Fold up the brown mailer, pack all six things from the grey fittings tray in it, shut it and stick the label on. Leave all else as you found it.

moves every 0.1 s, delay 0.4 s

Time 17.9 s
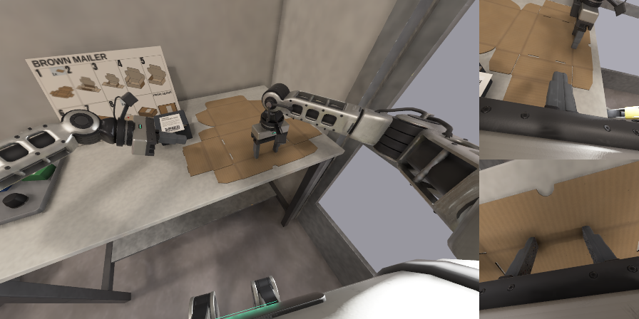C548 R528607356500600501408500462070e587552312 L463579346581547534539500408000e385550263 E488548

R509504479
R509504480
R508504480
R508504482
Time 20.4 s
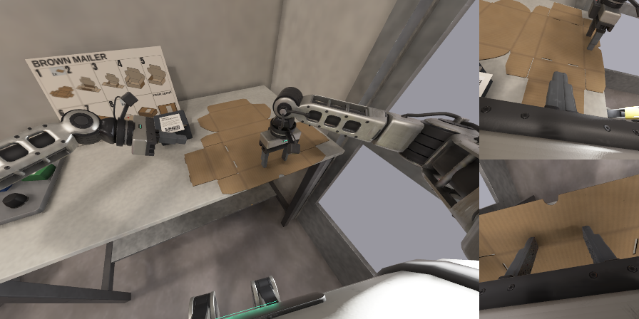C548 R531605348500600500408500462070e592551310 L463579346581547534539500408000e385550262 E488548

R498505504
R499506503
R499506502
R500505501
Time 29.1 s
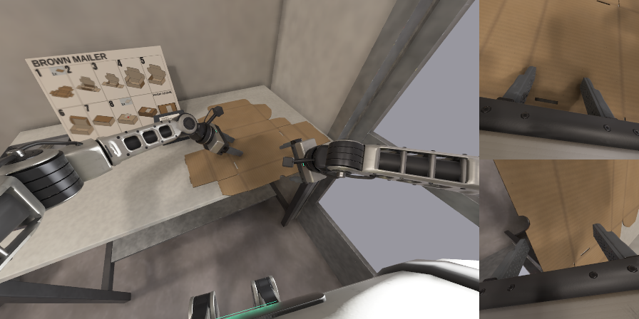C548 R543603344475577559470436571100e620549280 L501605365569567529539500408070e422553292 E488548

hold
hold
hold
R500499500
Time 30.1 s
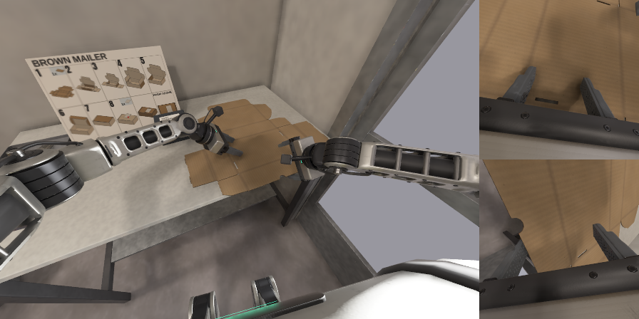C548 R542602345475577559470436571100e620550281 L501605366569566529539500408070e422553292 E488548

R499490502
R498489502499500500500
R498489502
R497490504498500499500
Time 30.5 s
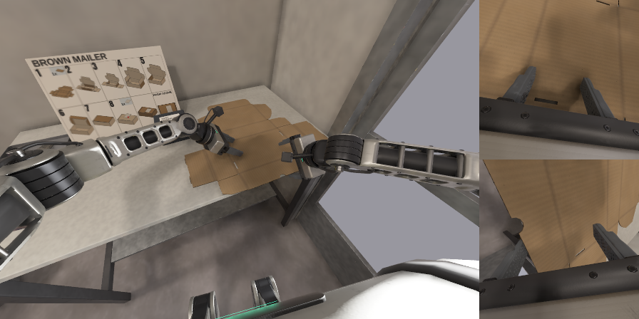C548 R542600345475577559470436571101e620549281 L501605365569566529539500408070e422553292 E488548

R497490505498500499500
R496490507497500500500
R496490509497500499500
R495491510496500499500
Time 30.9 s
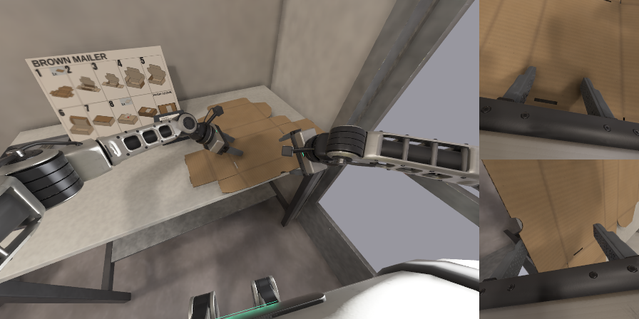C548 R542596346476578558469438572101e619548283 L501605365569566529539500408070e422553292 E488548

R495492511495500499500
R495494511494501498500
R494496511494501498500
R493498511493500498500 L500507497
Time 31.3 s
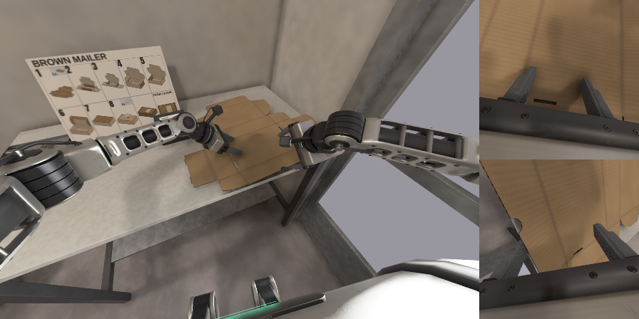C548 R541593348478582553468443575101e617549287 L501605366569566529539500408069e422553292 E488548

R494499512491500497500
R494498512490500496500
R495499510490501496500
R496501510491501496500
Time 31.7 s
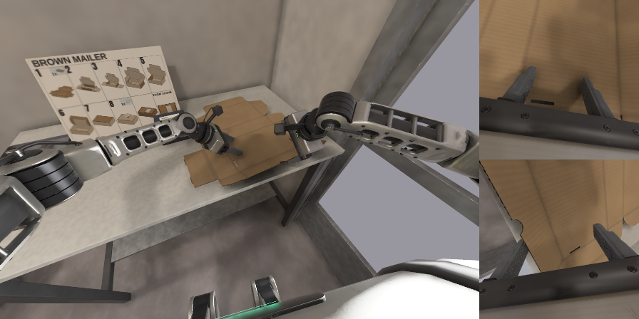C548 R539591353482587545466451580101e612550293 L501605366569566529539500408070e422553292 E488548

R496501510492500496500
R496502509492500497500
R496502509493500497500
R497503509494500497500
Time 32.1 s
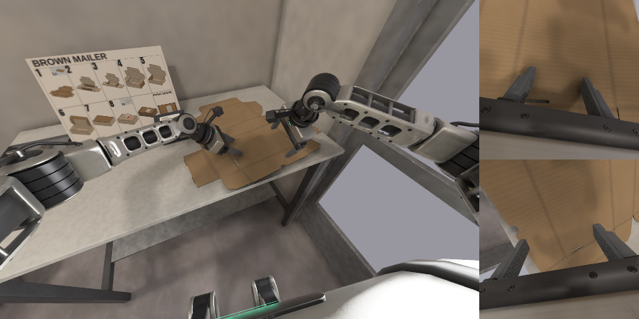C548 R537590357487594532464465587100e604551301 L501605365569566529539500408070e422553292 E488548

R497503509495500498500
R497503509495500498500
R496503509496500498500
R496503508496500498500
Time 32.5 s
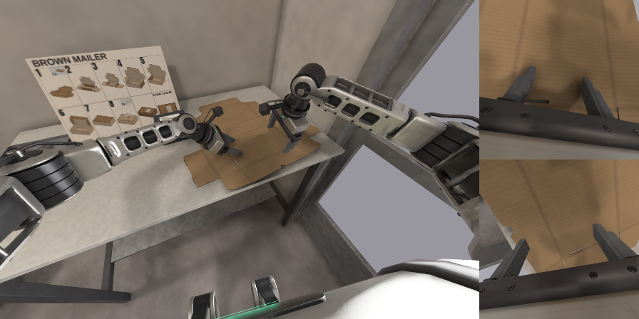C548 R536591361491597522462476590100e597551307 L501605365569566529539500408070e422553292 E488548

R496503508497500499500
R497503507498500499500
R498503505
hold
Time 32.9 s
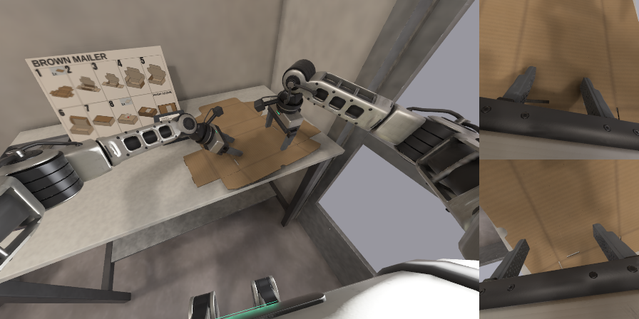C548 R534592364494599515462484591100e592551310 L501605365569566529539500408070e422553292 E488548

R500501501500500500500
hold
hold
hold
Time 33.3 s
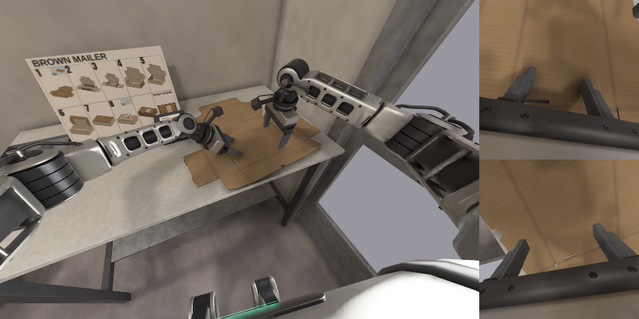C548 R533593367495599513462486591100e589551312 L501605365569566529539500408070e422553292 E488548

R501500497501500500494
R503499492502500501488
R506498489504500502500 L500505499
R508497487505499502494
R508497485505499503500 L500506500
R509498483505499503494
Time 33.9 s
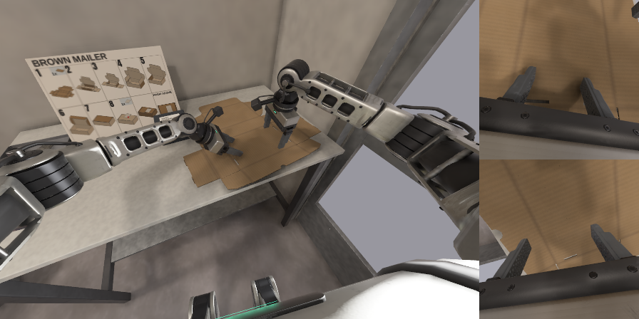C548 R534593365494599515462484591088e591551311 L501605365569566529539500408070e422553292 E488548

R509498484507499503500
R509498484507499503494 L499506499
R509498483507499504500
R508498484507498504494
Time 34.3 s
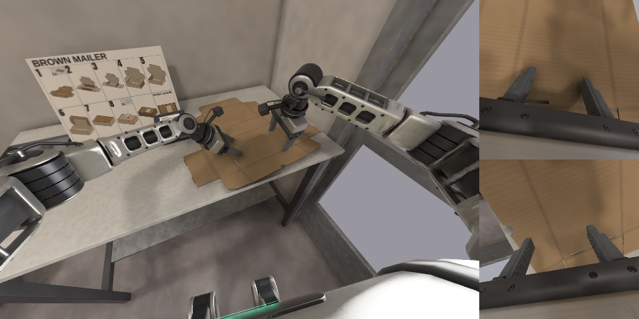C548 R537592358490597523461475589076e600551305 L501605366569566529539500408070e422554292 E488548

R507499485507498504500
R507500487508499503495
R506501489507499503500
R505501492507498504496
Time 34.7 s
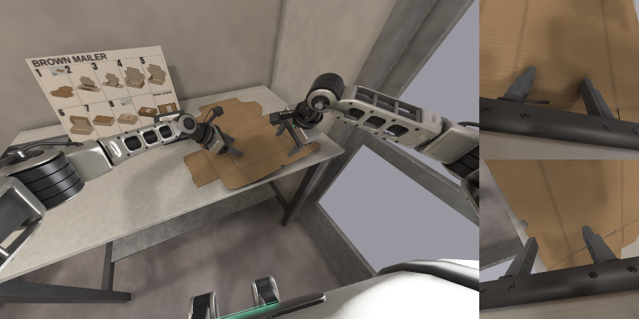C548 R541591351485593533461463585064e610550296 L501605366569566529539500408070e422554292 E488548

R505501494507498504500
R505502495507499504497
R505503495508499504500
R505504495508499504497
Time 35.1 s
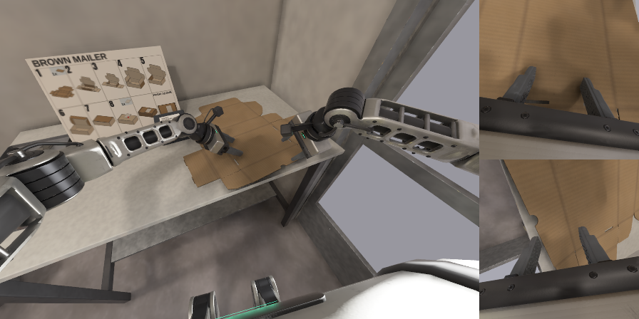C548 R543591346479588543462452579055e617547287 L501605366569566529539500408070e422554292 E488548

R506505495509498505500
R506506496509498505496
R505506496509499505500
R504506497509499505497
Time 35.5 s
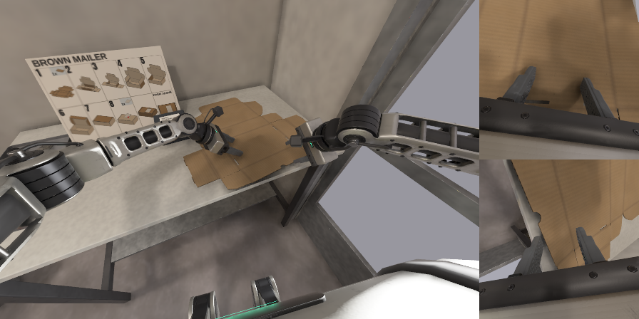C548 R545592344474581553463441572049e622543279 L501605366569566529539500408070e422554292 E488548

R504507497509499505500
R504507497508499504500
R502505498505499503500
hold
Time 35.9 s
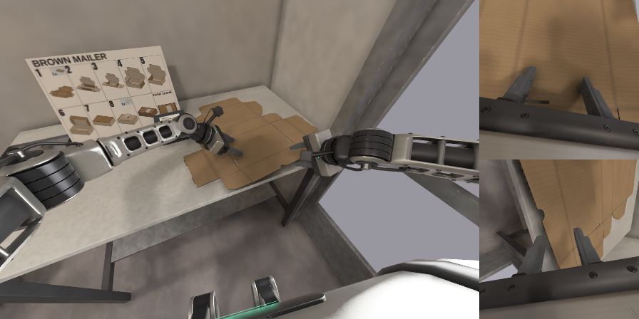C548 R548594342467571563467429562042e626538272 L501605366569566529539500408070e422554292 E488548

hold
Re500505498 Le501500500
hold
hold
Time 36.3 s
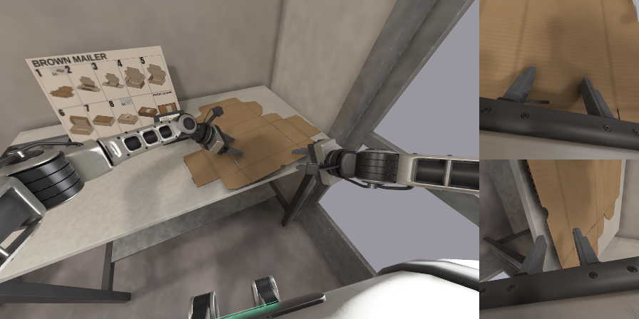C548 R549596341463564568469423556042e627536270 L501605366569566529539500408070e422554292 E488548

Re500506497
hold
Re500509495
Re500511494
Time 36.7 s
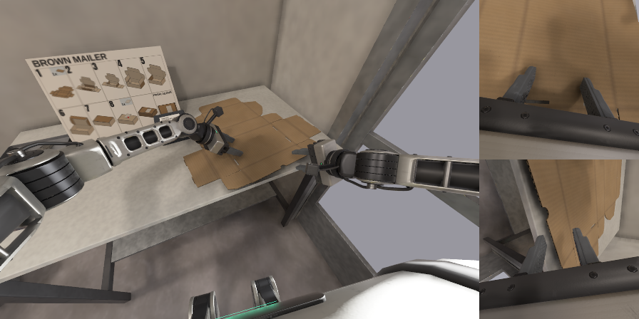C548 R549596341463564567469423556042e627537269 L501605366569566529539500408070e422554292 E488548

Re500513493
Re499514493
Re498518491
Re497522489
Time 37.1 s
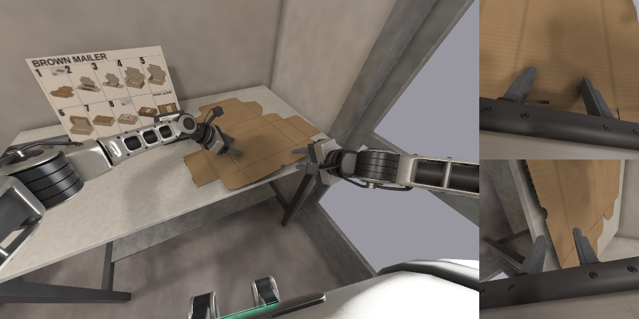C548 R549596341463564567469423556042e627541267 L501605366569566529539500408070e422553292 E488548

Re496525487
Re494528486
Re491531485
Re489532485
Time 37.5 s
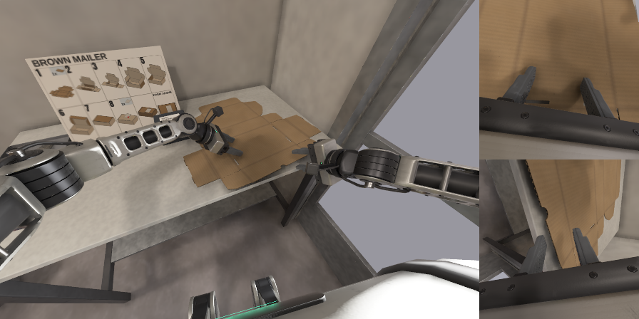C548 R549596341463564567469423556042e627548263 L501605366569566529539500408070e422553292 E488548

Re486533485
Re483534486
Re481534486
Re478533487
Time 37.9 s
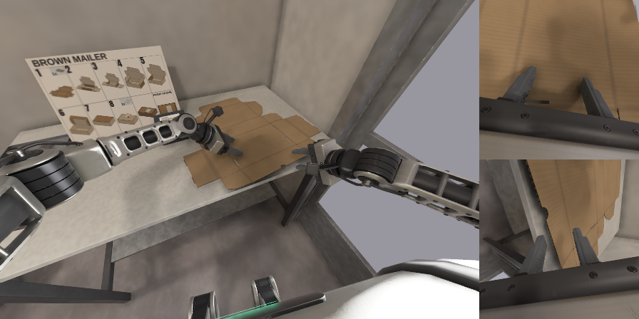C548 R549596341463564567469423556042e623560257 L501605366569566529539500408070e422553292 E488548

R500500501500500500496e475532488
R500502500502500501500e479524485
R501505499505499503497
R502507499507499504500
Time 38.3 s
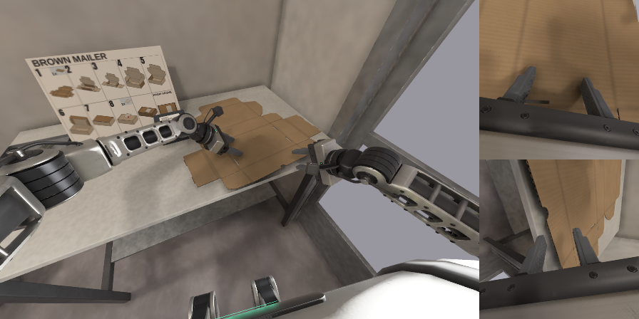C548 R549596341463564567469423556042e616575251 L501605366569566529539500408070e422553292 E488548

R502506499507500504497
R502505500507500504500
R501505500506500504500
R500505501506500503500
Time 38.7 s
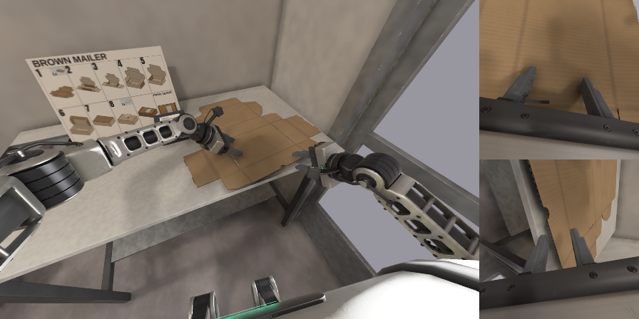C548 R549598341460558571471419551035e610581243 L501606366569566529539500408070e422554292 E488548

R499504502505500503500
R498503504505500503500
R497503505505500502500
R497504506504500502500
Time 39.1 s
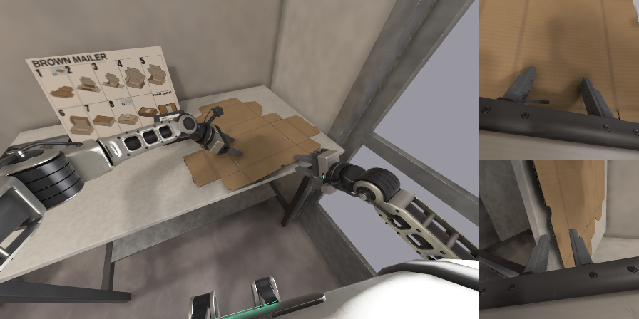C548 R549600340457549576476413543032e608581237 L501606366569566529539500408070e422554292 E488548

R497503506502500502500
R498502504501500501500
R499501502
hold
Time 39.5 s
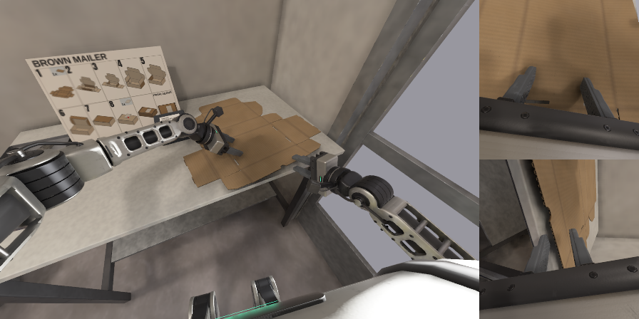C548 R548601342456542579479409536032e606583235 L501606366569566529539500408070e422554292 E488548

hold
hold
R499500503
R497501505
R496501507
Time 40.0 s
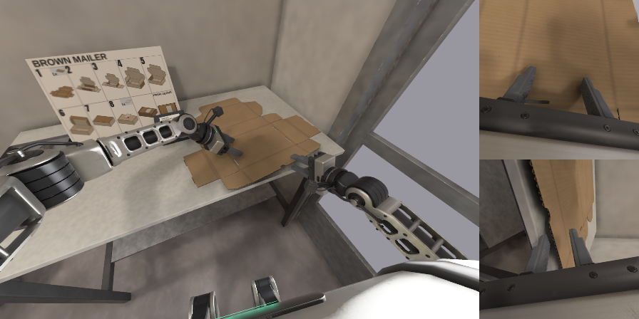C548 R548601343455541580480409535032e606584236 L501606366569566529539500408070e422554292 E488548

R496500508
R495501509
R495501510
R495501510
R495500509
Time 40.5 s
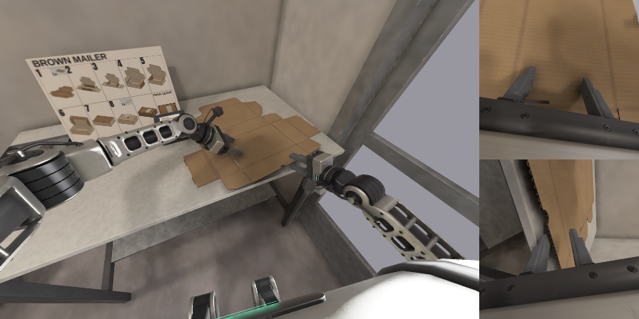C548 R547601345455541580480409535032e605585239 L501606366569566529539500408070e422554292 E488548

R495499509
R494499509
R494499509
R495499508
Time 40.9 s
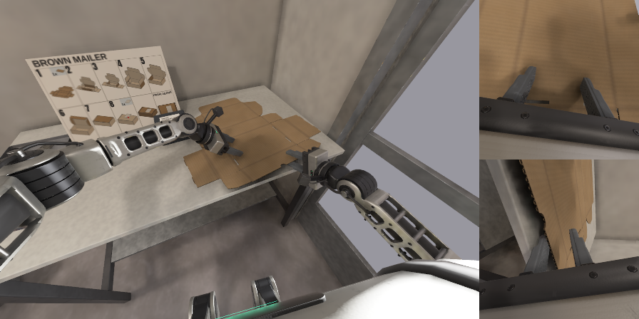C548 R545602349455541579480409536032e603588243 L501606366569566529539500408070e422554292 E488548

R496499507
R497499505
R498499503
hold
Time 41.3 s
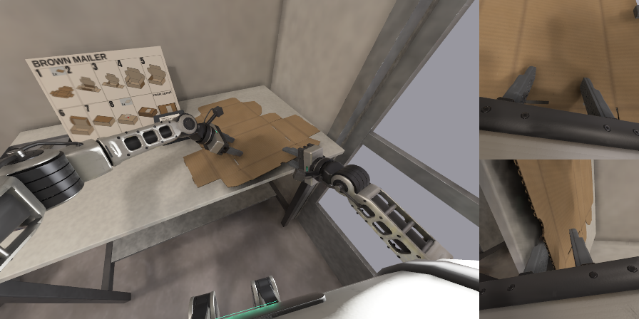C548 R542601353455541579479409536032e601589247 L501606366569566529539500408070e422554292 E488548

hold
hold
R500502501500500500492
R501503501500499500483
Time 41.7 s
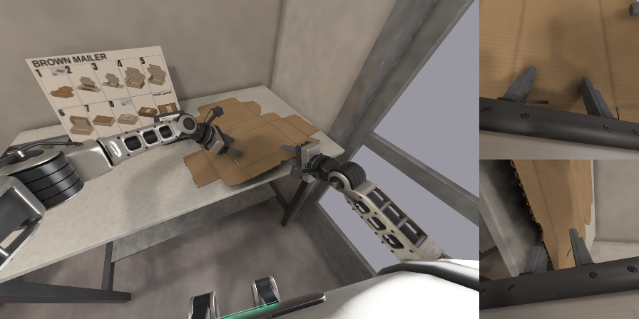C548 R541601354455541579479409536032e600590248 L501606366569566529539500408070e422554292 E488548

R502505501499499500500
R502506501498500499477
R501505500
R500504499499499499491
R500503499
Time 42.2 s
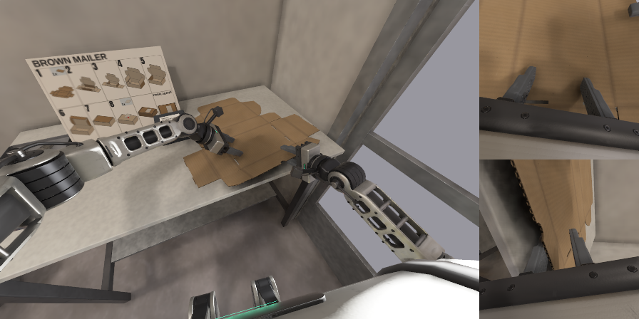C548 R542602354455541579479409536025e601589248 L501606366569566529539500408070e422554292 E488548

R501502500499499500500
hold
hold
hold
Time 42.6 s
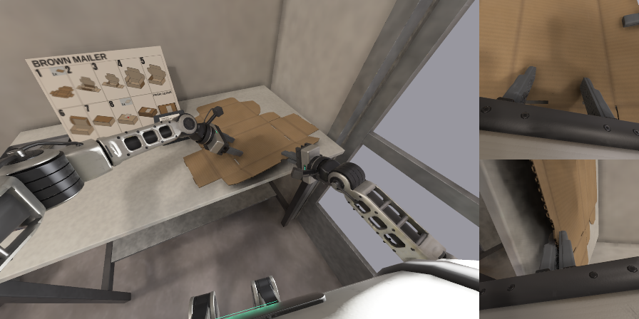C548 R542604354455543578478410537003e601589248 L501606366569566529539500408070e422554292 E488548

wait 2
R500500500496500498500
R500499501492500496500
R499498502489500494500
R499498502487500493500
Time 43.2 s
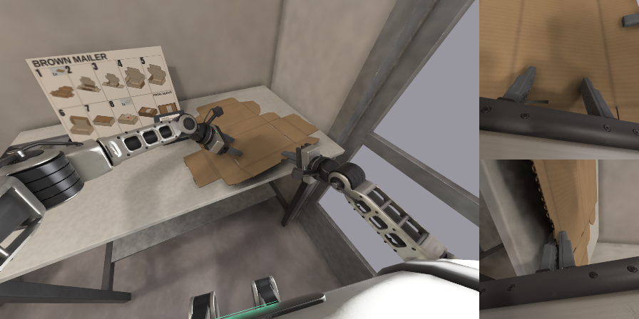C548 R543604354454543578478410537003e602589248 L501606366569566529539500408070e422554292 E488548

R499498502487500493500
R499498502487500493500
R499498503487500493500
R499498503487500493500e494496531
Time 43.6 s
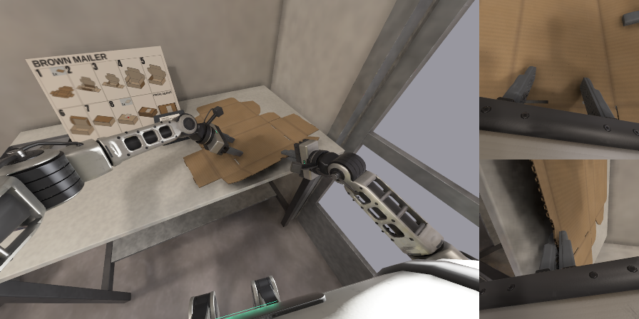C548 R542603355459557571471418549003e602588256 L501606366569566529539500408070e422554292 E488548

R499499503487500493500
R499499503487500493500
R499499503487500493500
R499499503487500493500
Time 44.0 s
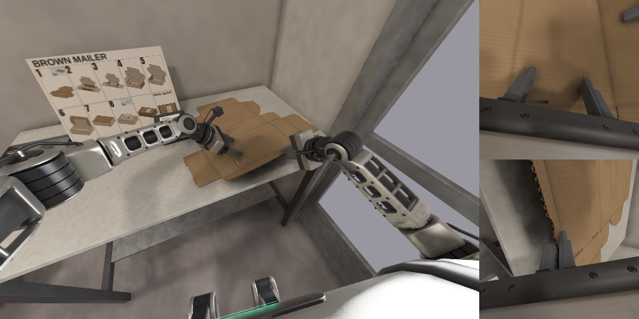C548 R542601356465572560463431562003e602585268 L501605366569566529539500408070e422553292 E488548

R499500503487500493500
R499500503487500493500
R499500502486501494500
R499500502486501494500
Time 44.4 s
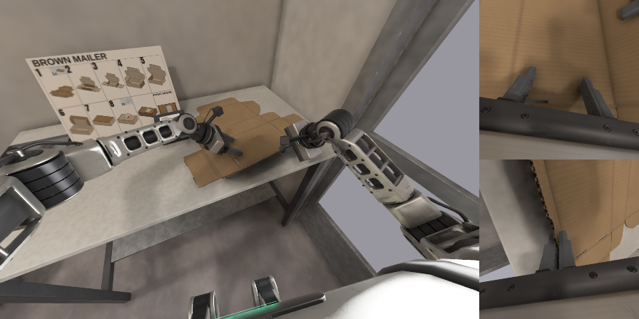C548 R541600357474585546456447572003e598582281 L501605366569566529539500408070e422553292 E488548

R499501502486500493500e490484525
R499501503486500493500e493479525
R499501503486500493500e492479524
R499502502486501493500e489481523
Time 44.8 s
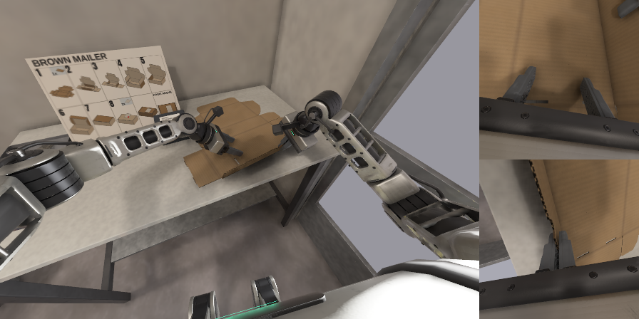C548 R540599358483593531452464580003e592579292 L501605366569566529539500408070e422553292 E488548

R499502502486501493500e487481522
R499503502485501493500e485481521
R499503503484501492500e481480521
R499504503484501492500e479480520
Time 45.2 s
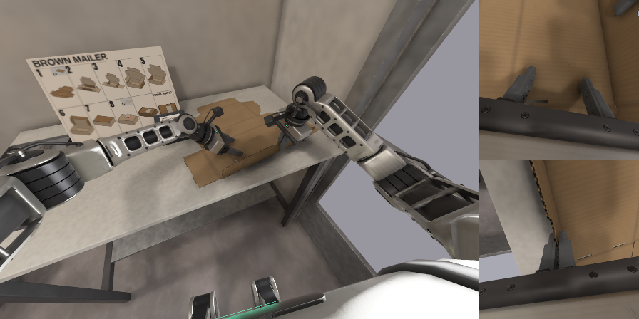C548 R539598360493599514449484585003e589570302 L501605366569566529539500408070e422553292 E488548

R499504502486501493500
R500504501489501494500e484488511
hold
hold
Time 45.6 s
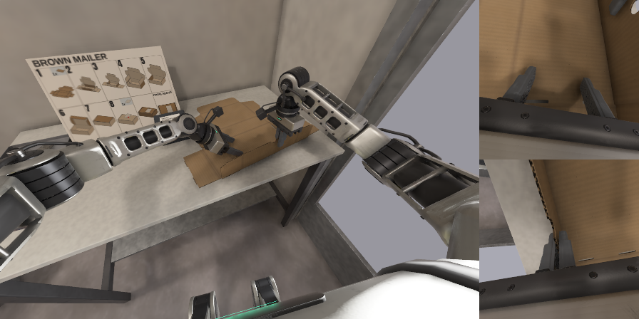C548 R538598361504600495449506586003e581562311 L501606366569566529539500408070e422554292 E488548

hold
L498503498500500501497
Re502497501 L497499498500500501495
R502503500499500500500 L496494498
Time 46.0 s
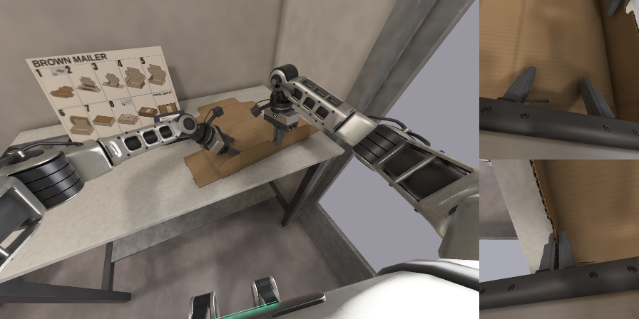C548 R538598362508599487449515585003e578558314 L501606366569566529539500408070e422554292 E488548

R502503500500500500500e505496500 L496488498500500501497
R501502500501500501500 L495486498
R500502500502501501500e506496499 L495488498499500500497
R499501500502501501500 L494492498
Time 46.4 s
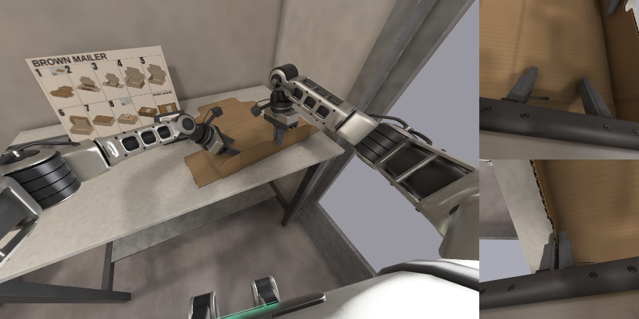C548 R538598362508599486449516585003e578557314 L500604365569567529539500408065e420552292 E488548

R499501500502500501500e506495499 L494495498500501500496
R500501499502500501500 L494497498502501500500
R500501498502500501500e509496498 L494498498503501500496
R502501495502500501500 L493499498504502501500
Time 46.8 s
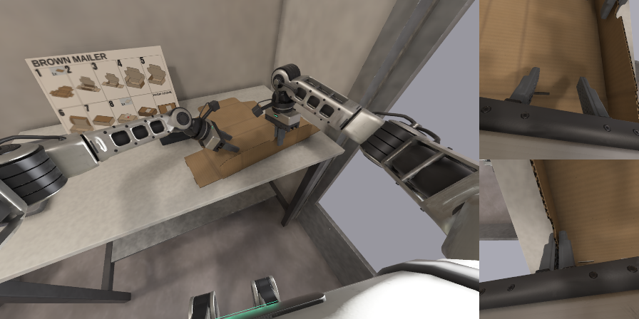C548 R538598361507599489449513585003e581556314 L497600364568567529539500408059e417549291 E488548

R503501492501500501500e513497496 L492498497505503502497
R505502489501500501500 L492497497506503502500
R506502488501500501500 L492498497507504502496
R507502486502500501500 L491499498509505503500
